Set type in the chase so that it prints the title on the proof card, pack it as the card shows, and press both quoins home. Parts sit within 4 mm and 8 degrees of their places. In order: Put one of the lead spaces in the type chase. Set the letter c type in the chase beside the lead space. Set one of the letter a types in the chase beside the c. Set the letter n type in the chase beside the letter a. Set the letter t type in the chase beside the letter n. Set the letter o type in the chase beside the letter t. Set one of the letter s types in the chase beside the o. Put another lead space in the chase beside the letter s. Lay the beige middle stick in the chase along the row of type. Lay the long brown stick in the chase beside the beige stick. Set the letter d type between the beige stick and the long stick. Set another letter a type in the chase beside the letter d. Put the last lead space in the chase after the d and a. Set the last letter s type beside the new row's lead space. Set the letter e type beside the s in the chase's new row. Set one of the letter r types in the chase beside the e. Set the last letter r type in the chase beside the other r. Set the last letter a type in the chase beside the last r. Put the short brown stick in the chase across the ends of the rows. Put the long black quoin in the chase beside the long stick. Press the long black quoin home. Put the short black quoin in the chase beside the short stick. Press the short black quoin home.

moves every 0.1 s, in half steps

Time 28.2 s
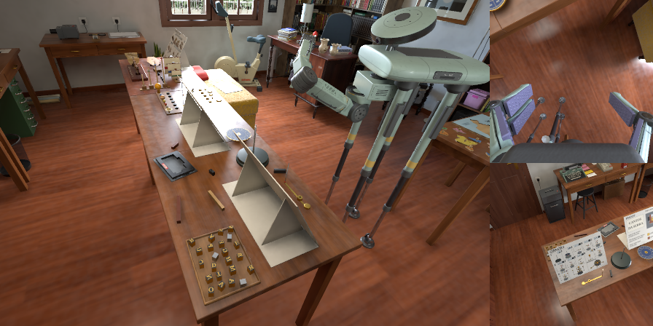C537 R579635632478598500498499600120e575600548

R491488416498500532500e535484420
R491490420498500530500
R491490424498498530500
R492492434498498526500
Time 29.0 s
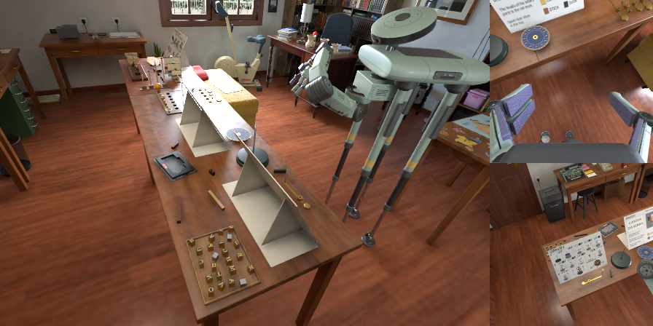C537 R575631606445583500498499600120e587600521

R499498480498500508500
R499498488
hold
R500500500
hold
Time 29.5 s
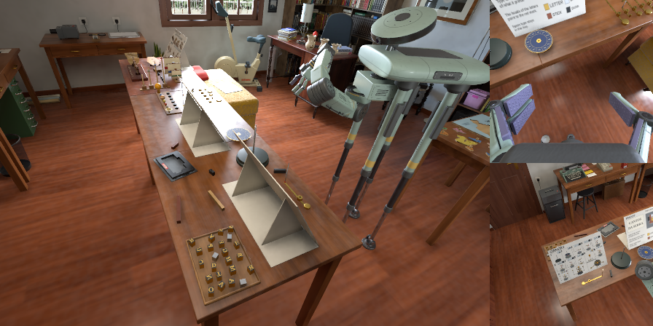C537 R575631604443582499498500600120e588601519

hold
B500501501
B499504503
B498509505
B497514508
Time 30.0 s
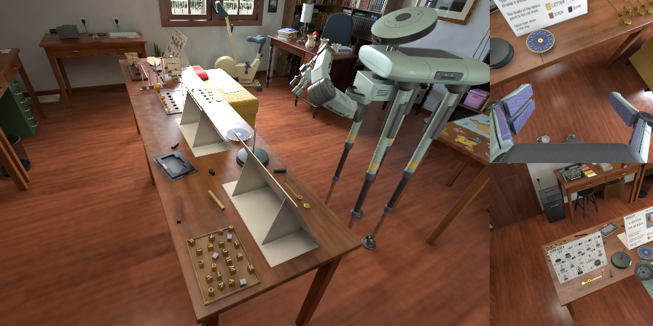C537 R575631601443582499497500600120e589601516

B496518511
B495521514
B494525516
B493529518
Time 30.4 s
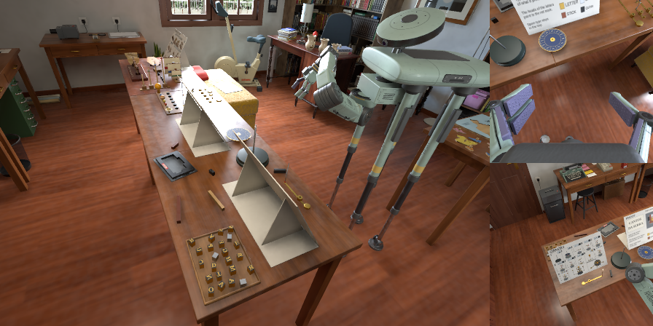C537 R576631587443582496494500600120e593601503

B492533520
B491536523
B491538524
B491540526
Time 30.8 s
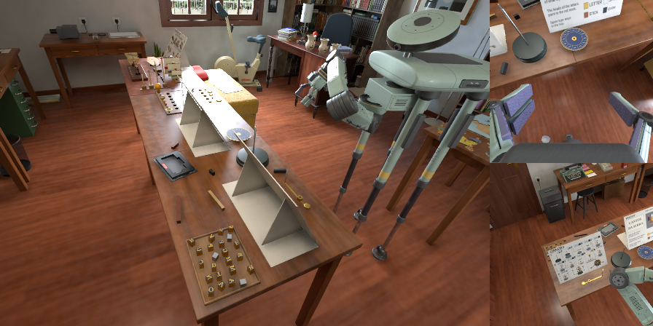C537 R579631564443582493487500599120e602601481

B490541526
B489544528
B489545528
B489545528
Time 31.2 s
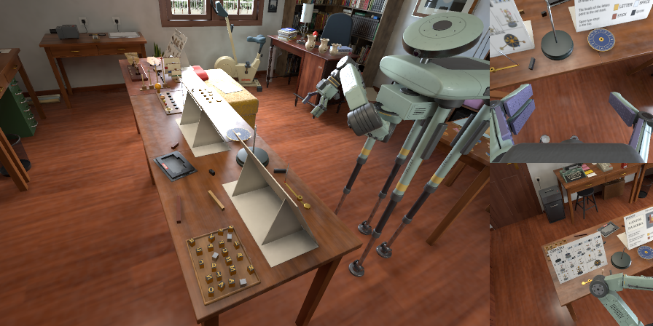C537 R585631535444582488479500598120e614601455

B489545529
B489544528
B489543528
B489543527
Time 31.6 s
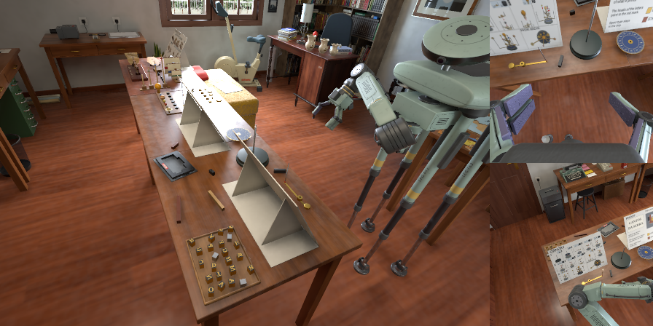C537 R594631506445582484471500596120e630601428

B490541526
B491539524
B492536523
B492533521
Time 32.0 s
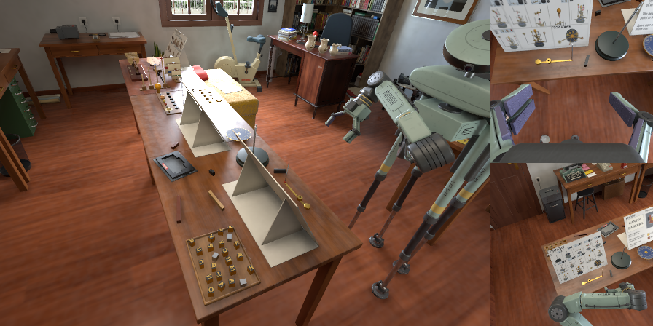C537 R603631481446582480464500593120e645601406

B493530519
B493527517
B495524515
B496520513
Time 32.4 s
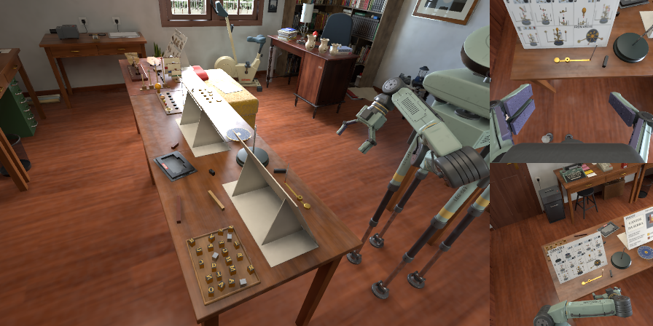C537 R611631465448582477459500591120e656601392

B497515509
B497510507
B498506504
hold
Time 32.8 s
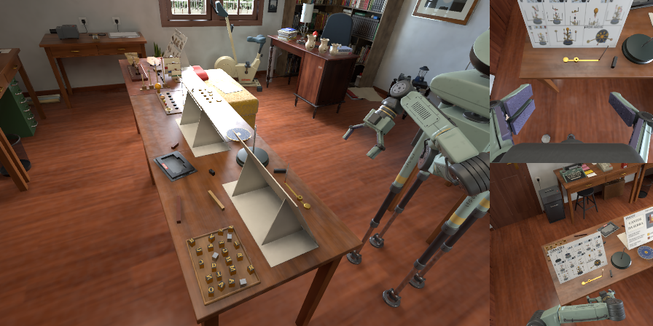C537 R615631458448582476457500590120e661601386

hold
hold
hold
hold
R498500504500504500500
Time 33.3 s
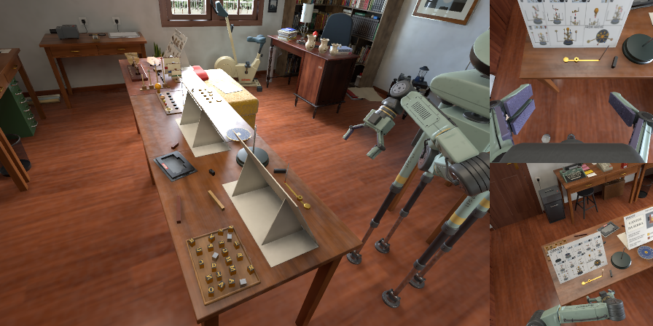C537 R615631458448582476457500590120e661601386

R496500508500508500500
R495500512500514500500e508496498
R491500517500518500500e520488497
R489500523500524500500
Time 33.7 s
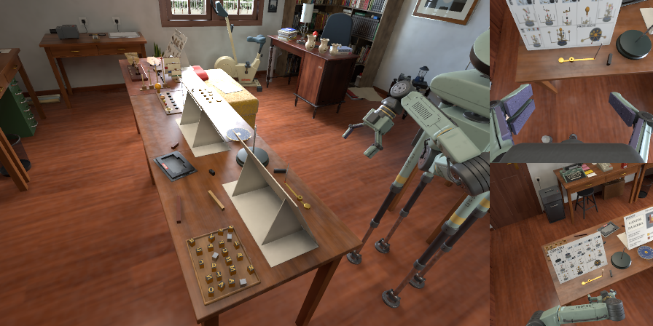C537 R614631460446582481466500594120e663600385

R488500527500528500500
R488500529500532500500
R488500529500532500500e486526493
R486500529500532500500
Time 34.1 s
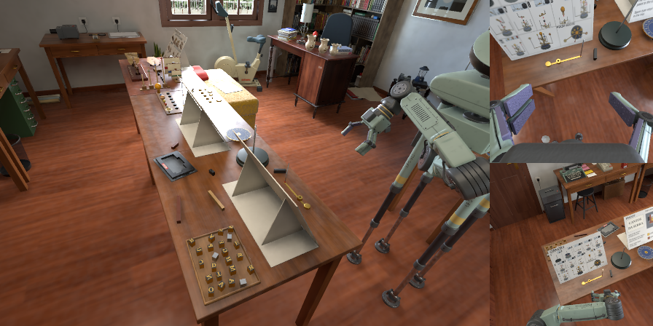C537 R611631466443582493487500599120e660605385

R486502529502532500500
R486502529502532500500
R488500529500532500500
R488498527500530500500
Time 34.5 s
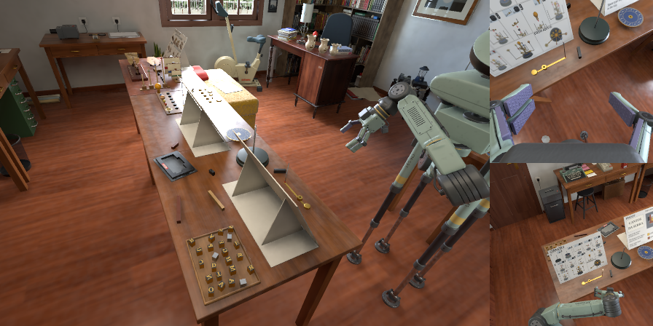C537 R608631472444582506511500599120e655611384

R489498525500528500500
R491500521500522500500
R491500519500520502500
R493500516502516502500
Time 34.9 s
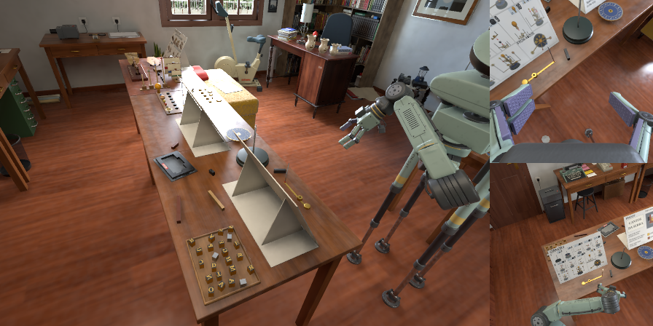C537 R606631477445582516528500596120e652616385

R495500512502512500500
R496500508500508500500
R498500504500506500500
R500502502
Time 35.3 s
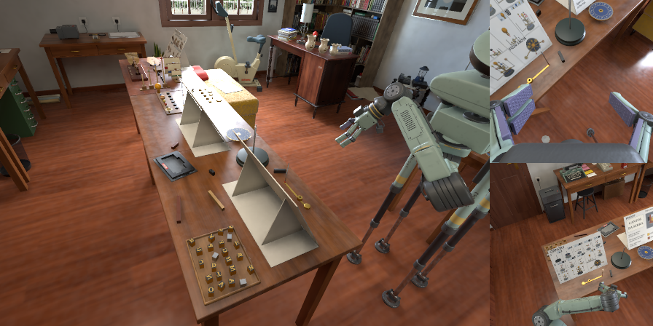C537 R605631479446582520535500594120e650618385

hold
R500500500
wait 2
B501501500
B502505500
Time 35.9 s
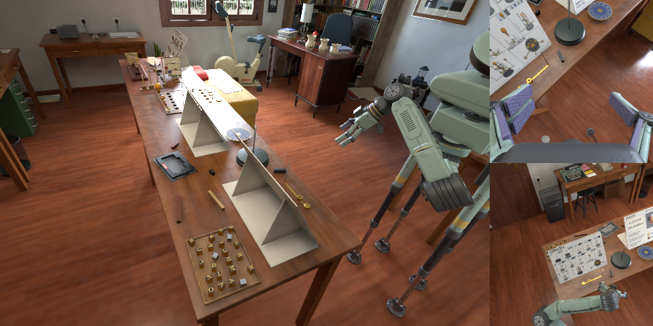C537 R605631479447582520535500594120e650618385

B503509500
B505512500
B506516500
B508519500
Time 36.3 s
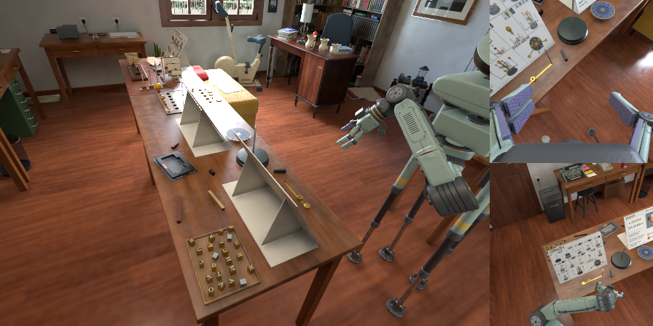C537 R605631475447582520535500594120e651618380

B509523500
B510526500
B511529500
B512531500
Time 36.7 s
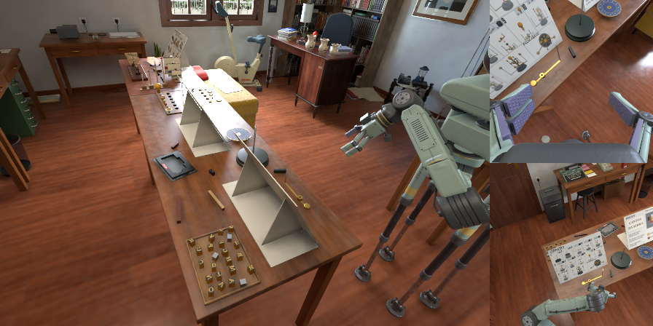C537 R606631462447582520535500594120e651618369

B513534501
B515536501
B515538500
B516540500
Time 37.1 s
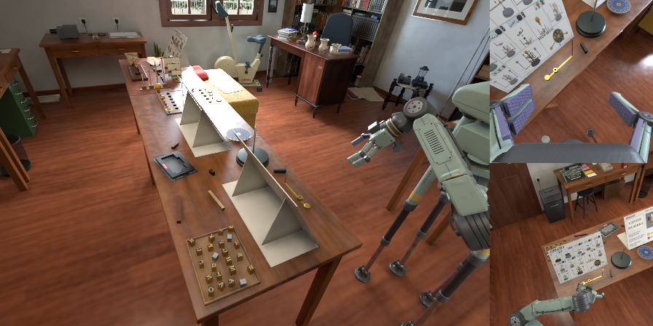C537 R607631446447582520535500594120e653618352

B516542500
B518544500
B518545500
B518546501
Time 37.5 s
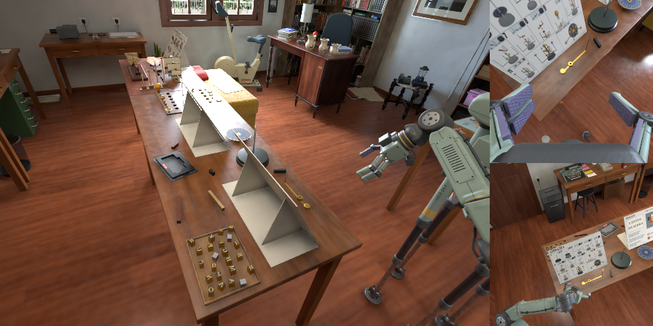C537 R609631426447582520535500594120e654618333

B518546501
B518547500
B518546500
B518546500
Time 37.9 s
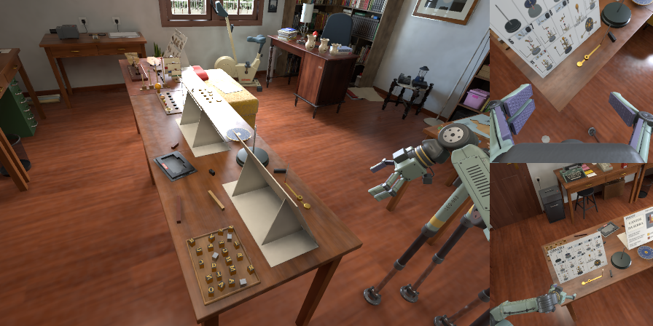C537 R610631405447582520535500594120e656618311

B518545500
B518544500
B517543501
B516542501
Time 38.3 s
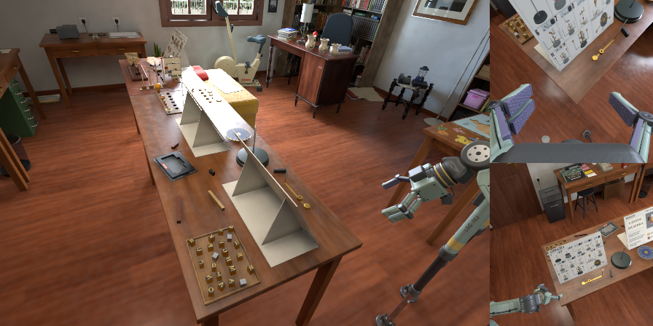C537 R612631385447582520535500594120e657618291

B515540500
B515538500
B515536500
B513533500
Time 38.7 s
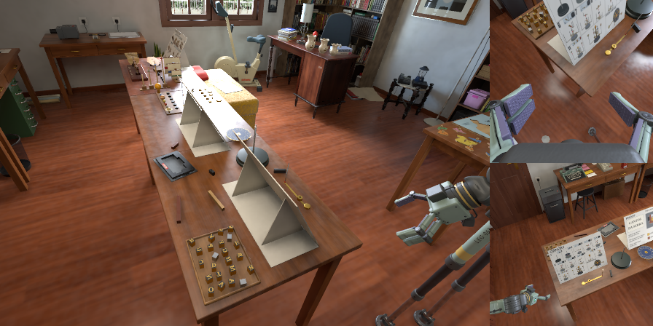C537 R613631367446582520535499594120e658618274

B512532500
B511529500
B510525501
B509522500
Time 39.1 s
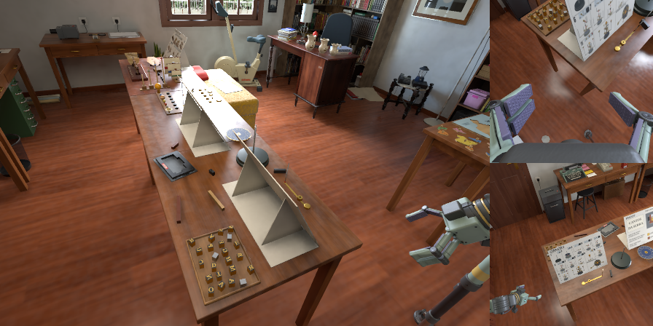C537 R614631354446582520535500594120e659618260

B507518500
B506515500
B505512500
B504509500
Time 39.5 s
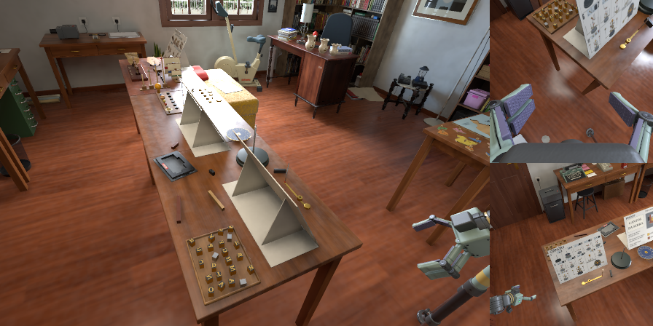C537 R614631347446582520535500594120e660618253

hold
B501501500
B505500500
B511500500
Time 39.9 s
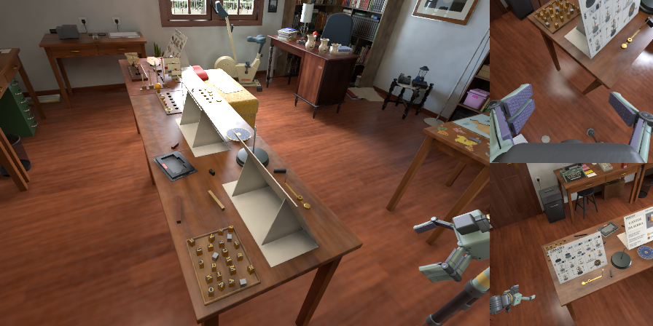C537 R614631345446582520535500594120e659618252

B518500500
B524500500
B531500500
B537501500
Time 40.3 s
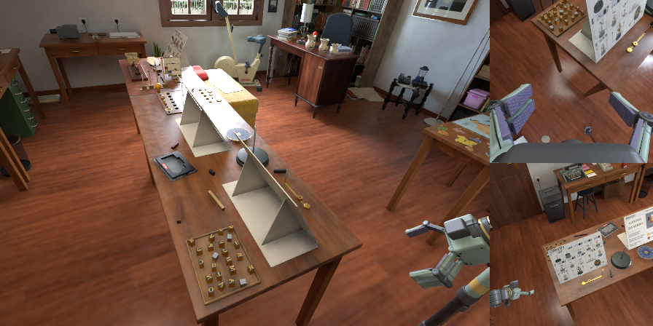C537 R605631341446582520535500594120e651618248

B543501500
B548500500
B551500500
B556500500
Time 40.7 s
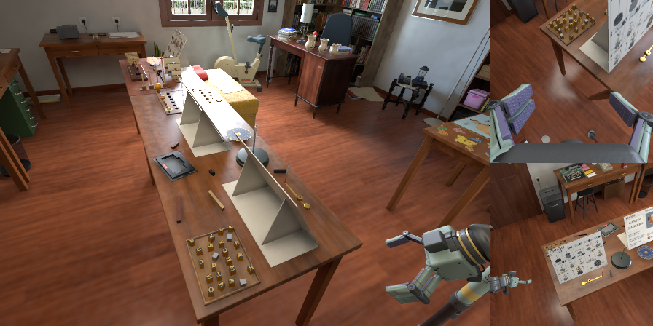C537 R588631333446582520535500594120e633618239

B560500500
B565500500
B567500499
B569500499
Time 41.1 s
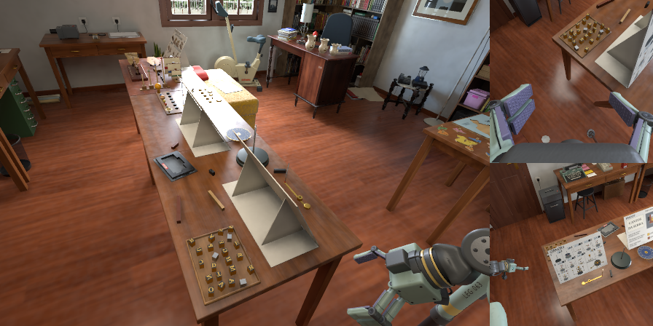C537 R567631322447582520535500594120e609618227

B572500500
B575500500
B576500500
B575500500
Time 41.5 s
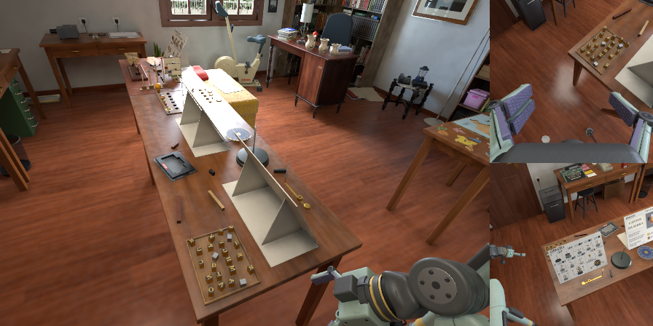C537 R535631308447582520535500594120e581618214

B575500500
B576500500
B575500500
B573500500
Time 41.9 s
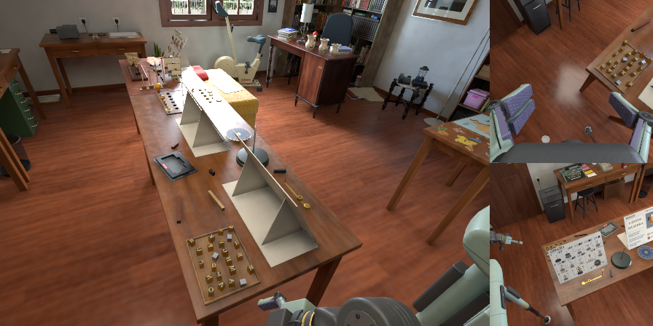C537 R507631294447582520535500594120e552618200

B570500499
B566500499
B562500500
B561500500
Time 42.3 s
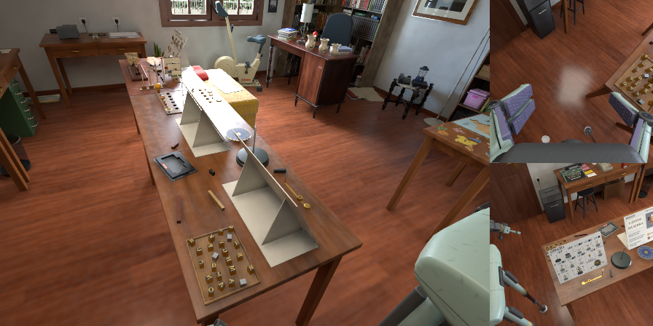C537 R481631282447582520535500594120e527618188

B557500500
B552500500
B546500500
B541500500
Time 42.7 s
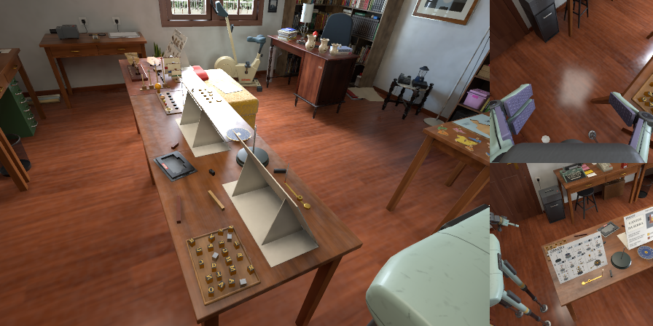C537 R461631272447582520535500594120e506618179

B536500500
B530500500
B523500500
B517500500
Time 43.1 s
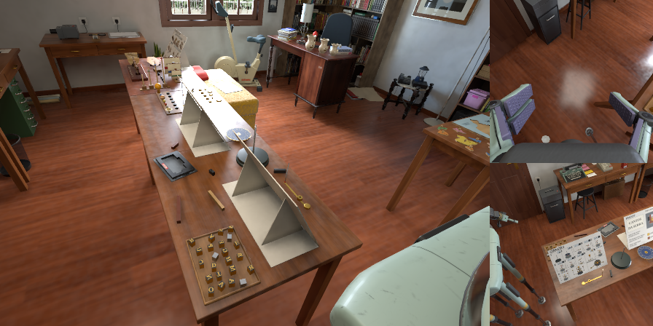C537 R449631267447582520535500594120e494618173

B511500500
hold
hold
hold
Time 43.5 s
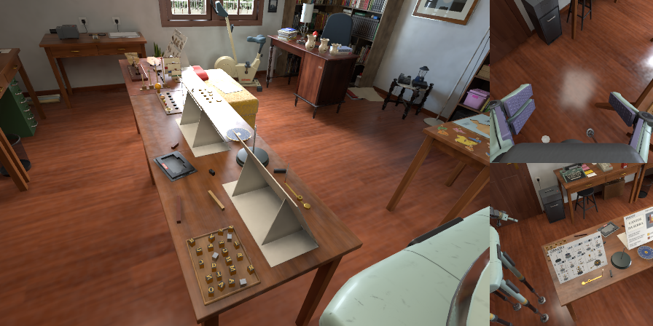C537 R447631266447582520535500594120e492618172

B502500500
B508500500
B516500500
B524500500
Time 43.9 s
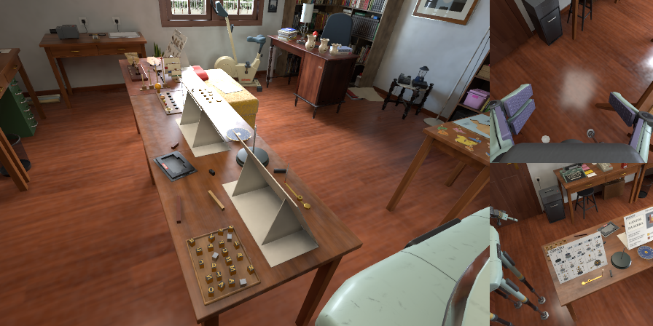C537 R444631264446582520535500594120e489618171

B532500500
B539500500
B547500500
B552500500
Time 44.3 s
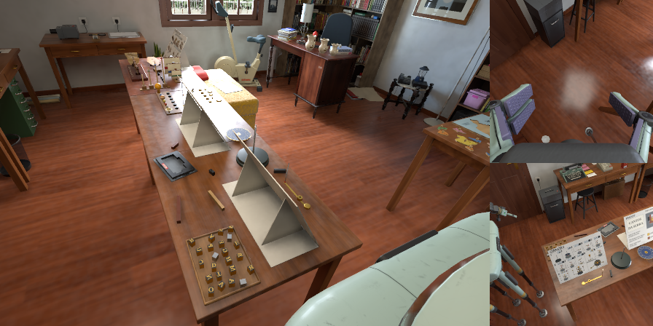C537 R430631258446582520535500594120e475618164

B557500500
B562500500
B567500500
B569500500
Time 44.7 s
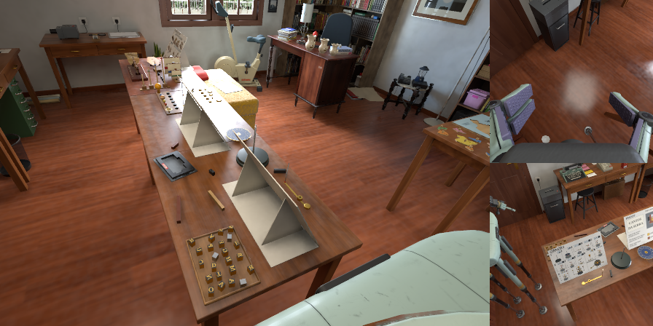C537 R407631246447582520535500594120e452618153

B573500500
B573500500
B574500500
B572500500
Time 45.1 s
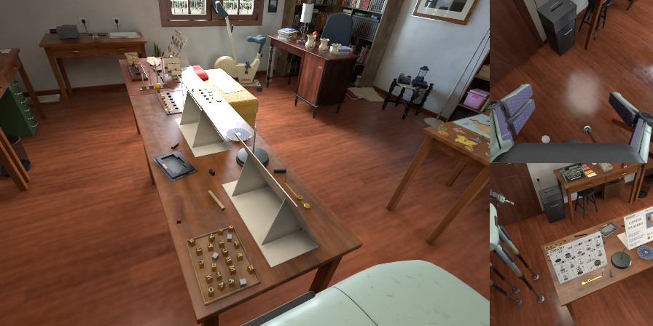C537 R379631233447582520535500594120e424618140

B571500500
B569500500
B566500500
B560500500
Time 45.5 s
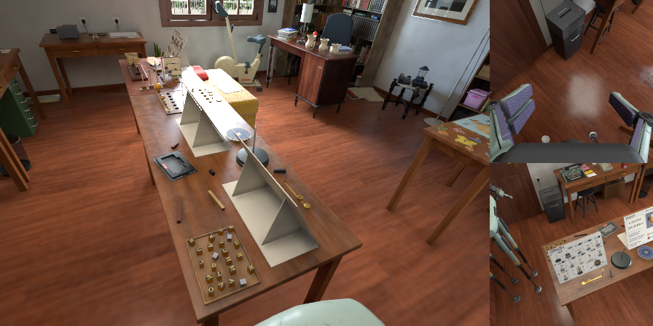C537 R355632222447582520535499594120e398618127

B557500500
B550500500
B543500500
B536500500
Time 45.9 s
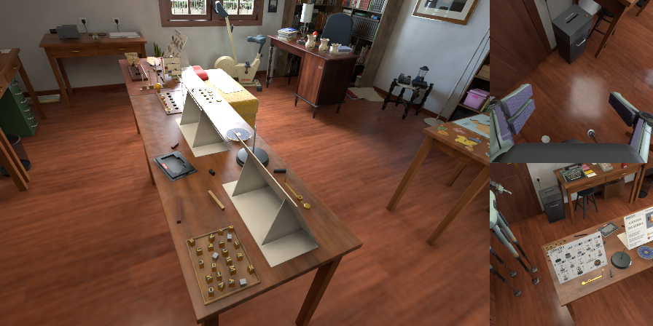C537 R333631211447582520535499594120e378618118

B530500500
B522500500
B513500500
B506500500
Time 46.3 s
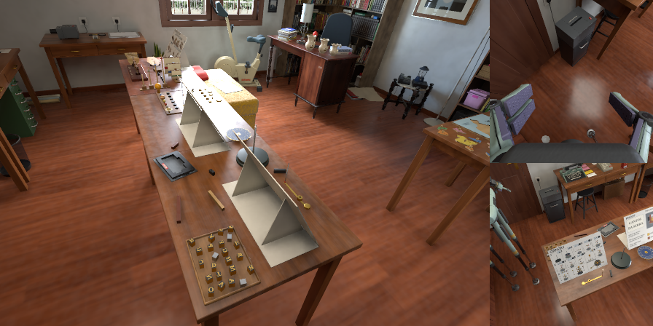C537 R324631207447582520535499594120e369618113

B502500497
B504500491
B508500484
B512500478
